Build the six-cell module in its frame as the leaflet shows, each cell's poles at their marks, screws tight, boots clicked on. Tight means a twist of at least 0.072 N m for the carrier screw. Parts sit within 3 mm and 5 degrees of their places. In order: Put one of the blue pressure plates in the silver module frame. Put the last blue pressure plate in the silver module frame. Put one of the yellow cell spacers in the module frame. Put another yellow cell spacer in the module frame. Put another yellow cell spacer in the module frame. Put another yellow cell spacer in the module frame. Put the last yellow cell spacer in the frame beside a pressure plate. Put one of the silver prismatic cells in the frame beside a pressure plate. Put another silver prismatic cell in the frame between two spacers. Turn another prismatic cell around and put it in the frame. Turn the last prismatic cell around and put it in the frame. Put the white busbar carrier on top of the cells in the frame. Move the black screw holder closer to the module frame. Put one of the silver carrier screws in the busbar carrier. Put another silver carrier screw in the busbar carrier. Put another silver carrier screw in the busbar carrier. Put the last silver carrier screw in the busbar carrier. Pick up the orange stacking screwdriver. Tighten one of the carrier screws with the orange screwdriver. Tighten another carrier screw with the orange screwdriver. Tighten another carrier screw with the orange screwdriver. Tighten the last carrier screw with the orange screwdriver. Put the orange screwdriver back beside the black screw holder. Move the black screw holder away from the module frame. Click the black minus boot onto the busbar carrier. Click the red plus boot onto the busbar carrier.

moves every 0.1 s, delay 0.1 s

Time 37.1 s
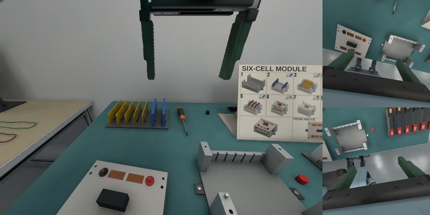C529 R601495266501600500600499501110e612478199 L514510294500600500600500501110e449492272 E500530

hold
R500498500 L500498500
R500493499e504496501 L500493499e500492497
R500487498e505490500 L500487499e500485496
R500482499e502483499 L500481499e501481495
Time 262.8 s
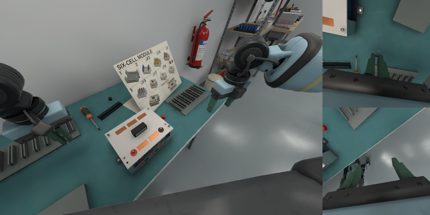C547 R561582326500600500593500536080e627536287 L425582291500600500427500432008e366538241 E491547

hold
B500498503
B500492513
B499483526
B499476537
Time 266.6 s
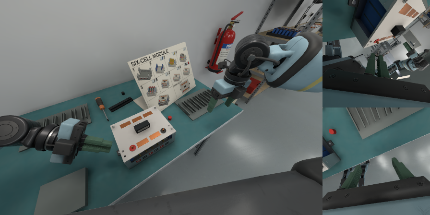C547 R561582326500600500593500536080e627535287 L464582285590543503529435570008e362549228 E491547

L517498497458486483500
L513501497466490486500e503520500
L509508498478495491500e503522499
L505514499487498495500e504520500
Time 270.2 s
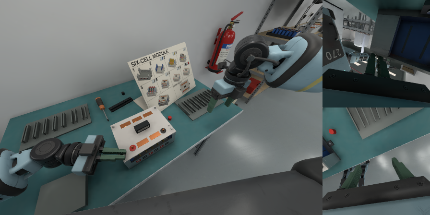C547 R561582326500600500593500536080e627536287 L473592283599516504496500600008e365568227 E491547

hold
hold
L500496500
L500490500
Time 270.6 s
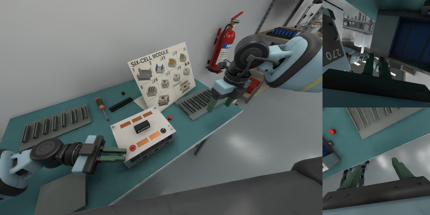C547 R561582326500600500593500536080e627536287 L473592283599516504496500600014e365568227 E491547

L498484503501500502500
L495481507503500504500
L489485516506501508500
L482494526509502514500
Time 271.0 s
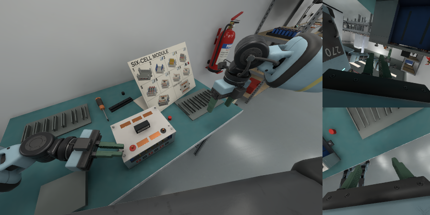C547 R561582326500600500593500536080e627536287 L471585285598520504496497600014e364564227 E491547

L477501534511503518500
L474504538512505520500
L473504539513506521532e506485525
L472504539512507522500e508483528
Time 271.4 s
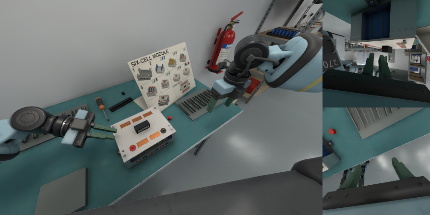C547 R561582326500600500593500536080e627536287 L461585300589546504505480598014e365559234 E491547

L471504540512508522500
L470504540511509522500
L470503539510510522500
L470503539509510522500
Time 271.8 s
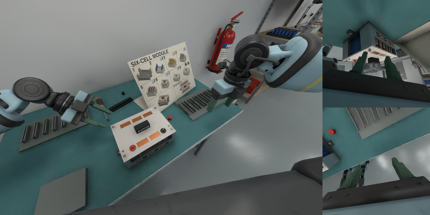C547 R561582326500600500593500536080e627536287 L447586318570572505526469591046e369553247 E491547

L470503539509511522500
L470503539508512522500e522484532
L470502539506513522500e525482532
L470501540505513522500e528483531
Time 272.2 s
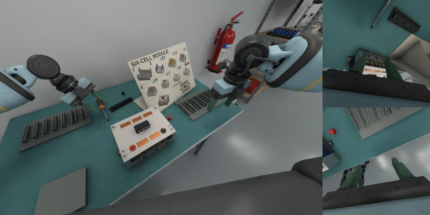C547 R561582326500600500593500536080e627536287 L434587335543590504551471581046e377547260 E491547

L470502539505514522500e530485530
L469501539504514522500
L471504537502513521500
L476509531501512518500
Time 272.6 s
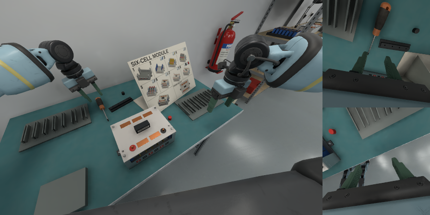C547 R561582326500600500593500536080e627536287 L420587352513599504573488567046e390540274 E491547

L483519522501509512500
L491530512501505507500
L497534504
L499527501500501501500
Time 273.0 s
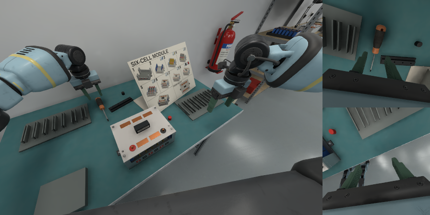C547 R561582326500600500593500536080e627535287 L414598360498600503581500559046e402543281 E491547

L500515500
L501506500
hold
hold
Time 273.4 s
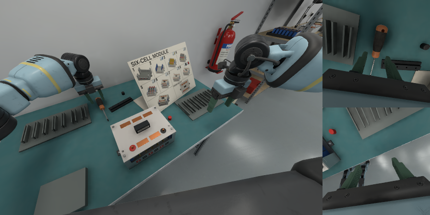C547 R561582326500600500593500536080e627535287 L414602360497600504581500558046e402545282 E491547

L502505499500499500500
L503511497
L504515496500499500500e497503498
L504516497500498500500
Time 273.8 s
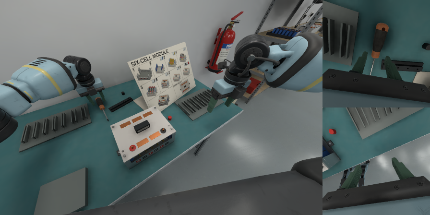C547 R561582326500600500593500536080e627535287 L415605359497600503581500559046e402547281 E491547

L503519498
L501521499
L500518500
L500512500500500500460
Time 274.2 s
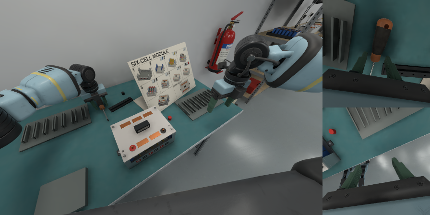C547 R561582326500600500593500536080e627536287 L416614358497600503580500560046e402550281 E491547

L500507499500500500460
L500502500500500500460
L499500500500500500468
hold
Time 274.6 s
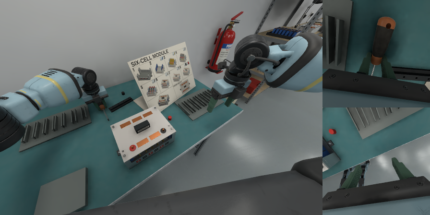C547 R561582326500600500593500536080e627536287 L416616358497600503580500560026e403552281 E491547

hold
R499499500 L500499500
R495496499499500502500 L500493500
R489491497498500505500 L500483501
R478483494497500509500 L500468501
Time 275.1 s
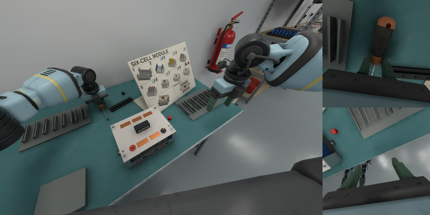C547 R559581326497600499593503536080e626535287 L416614358497600503580500560026e402551281 E491547

R468475491495500513475 L501456500
R461468489494500516500 L502449499500501499500e496473498
R458465488493500518500 L504450497500503499500
R456464488492500519500e489494509 L513457491501509497500
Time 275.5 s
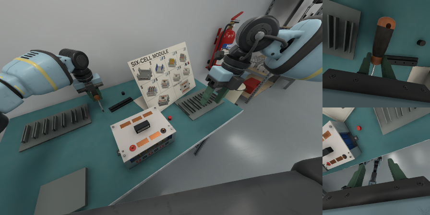C547 R545569322477597492590524535055e624534289 L416595358498600504581499559026e401543281 E491547

R456464488493500519500e488493509 L525468484502517494500
R456463489493500519500e488494509 L537477476505525491500
R457463489493499519500 L548482469507532488500
R461466489493499517500 L553484465509535488500
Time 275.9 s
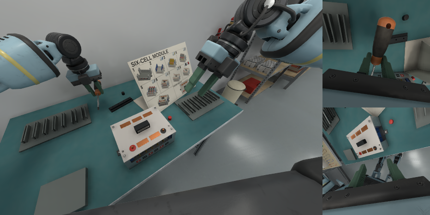C547 R525553317451585481579553531055e618531293 L429582350510599509594488532026e394536276 E491547

R466470491494500515500 L554484465511536488500
R475478493496500512500 L556484464513536489500e487504489
R485487496498500507500 L556483464515536490500e490504491
R494494499499501503500 L555482464518535490500e493506493
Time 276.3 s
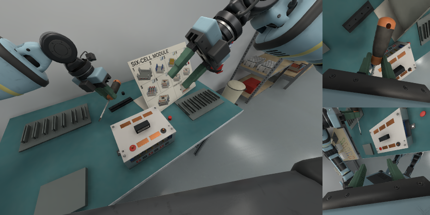C547 R512541313435572475567569526055e613531297 L453574334531594516593473475026e386539269 E491547

L555482463519534490500e496507496
R500500500 L555482464521532491500e500507500
R500501500 L554484465522531492500e502508503
L549483468522528493500
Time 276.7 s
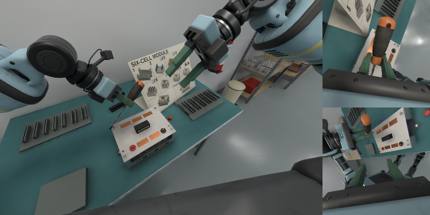C547 R511540313434571475566571525055e612531298 L477567318552583522565479427026e384541268 E491547

L542485472520523494500
L531489480515516495500
L519494488510510497500
L508497494
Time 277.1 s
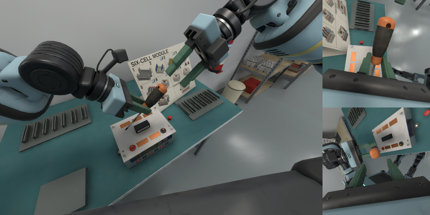C547 R511540313434571475566571526055e612531298 L493561308565572525538498408026e386543270 E491547

L502499498501501499500
hold
hold
B500501501
B497505507
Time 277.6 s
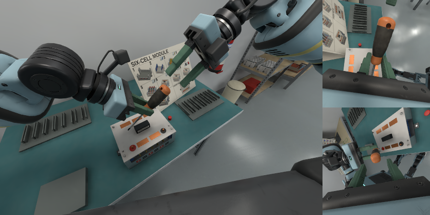C547 R511540313434571475566570526055e612531298 L494561307566571525536500407026e387544270 E491547

B492512519
B486520531
B483526540
B481528544
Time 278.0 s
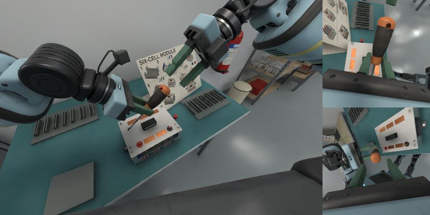C547 R511540313434571474566571525055e612531297 L494561307566571525536500407026e386544270 E491547

B482527542
B485523536
B489516526
L502500501 B494508513
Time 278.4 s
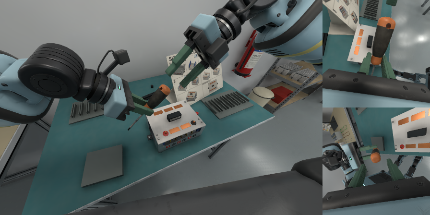C546 R511540313434571475566570526055e613531298 L494561307566571525536500407026e387544271 E491547

hold
hold
hold
hold
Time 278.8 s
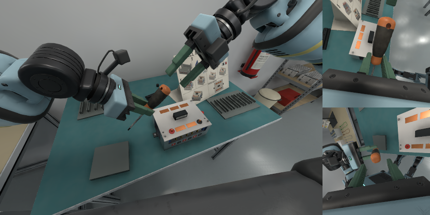C547 R511540313434571475566570525055e612531298 L494561307566571525536500407026e387544270 E491547

hold
hold
hold
R496504499
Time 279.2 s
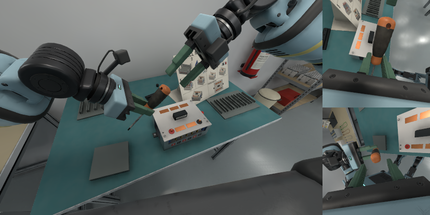C547 R511540313434571475566570526055e612531298 L494561307566571525536500407026e387544271 E491547

R491509497
R484517495
R479523494501501500500
R476526494
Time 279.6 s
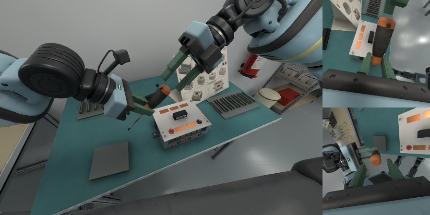C547 R507544312434571475566570526055e611532299 L494561307566571525536500407026e387544271 E491547

R477525493500501499500
R483519495500501499500
R489512496501501500460
R495505498500501500460
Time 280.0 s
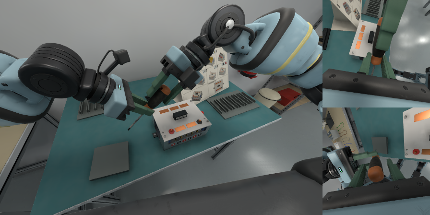C547 R498554309435572476567570525055e606535302 L494561307566571525536500407026e387544270 E491547

R499501499500500500460
R500500500500500500461e502498499
Re502498499
hold
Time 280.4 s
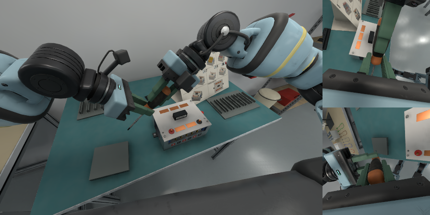C547 R496556308434572476567570525029e605536303 L494561307566571525536500407026e387544270 E491547

L500500500500500500526
hold
hold
hold
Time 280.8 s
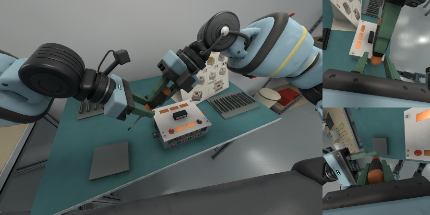C547 R497556308434572477567570525029e605535303 L494561307566571525536500407049e387544271 E491547

L499499500
L496495498
L491490496
L481484493500500501500
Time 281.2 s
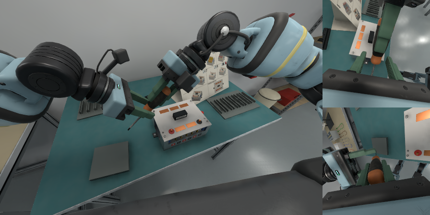C547 R497556308434572477567570525029e605535302 L493560306566571525536500407052e386543270 E491547

L472482490499500503500
R501500499500500498500 L467490488497500508500
R502500498501501495500 L465501487495500513500
R504499497501503490500 L465511487493500516500
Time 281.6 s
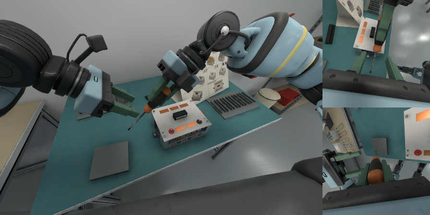C547 R497556308435572477568569525029e605535303 L482554302562575524536500407052e380539264 E491547

R506499495502505485500 L466518487492500518500e494489492
R507499494502506482500 L465521487492500519500
R507498493503506481500 L464520486493501520500
R507497494503506481500e482471500 L464520486493501520500
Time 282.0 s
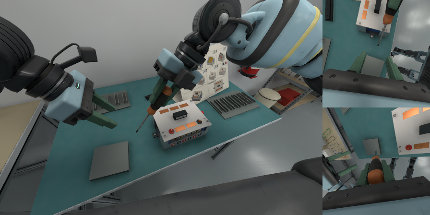C547 R499556306450585483582553521029e600526303 L467560296540590515536500407052e377535259 E491547

R508497494503506481500e481469498 L465519487493500519500
R508497493504507481500 L467518487493500518500
R508497493505507482500 L470516489493500516500
R508497494505507483500 L477511492495500513500
